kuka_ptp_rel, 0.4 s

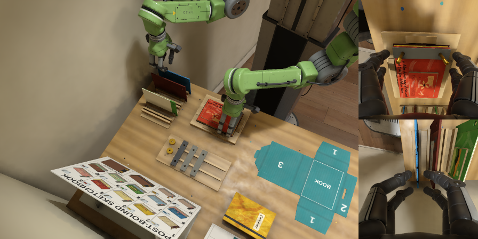R joints 22 -43 74 82 119 148 85, 355 -311 154, 0 0 -100, 98 21 0, 20, tips 19 -18 147, 18 17 146, -18 18 146, -18 -18 146. L joints -36 -18 26 97 131 132 0, 333 13 40, 0 0 -100, 98 22 0, 115, tips 18 71 146, 18 -61 148, -18 -74 146, -18 74 147. Torso joints 810. Base. Camera 779 252 1014, -28 -36 -89, -66 75 -9

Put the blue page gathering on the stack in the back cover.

R: PTP_REL {A1 0.00, A2 0.73, A3 -2.12, A4 0.61, A5 1.43, A6 -1.76, A7 1.42}
R: GRIP(19.6)
L: PTP_REL {A1 -0.13, A2 -0.23, A3 0.52, A4 -0.42, A5 0.14, A6 -0.21, A7 0.27}
L: GRIP(126.1)
L: SET_index({index_x 0.0, index_y -4.0, index_z 0.0})
L: SET_middle({middle_x 0.0, middle_y 1.6, middle_z -0.1})
L: SET_ring({ring_x 0.0, ring_y -1.9, ring_z -0.1})
SET_torso({t1 7.7})
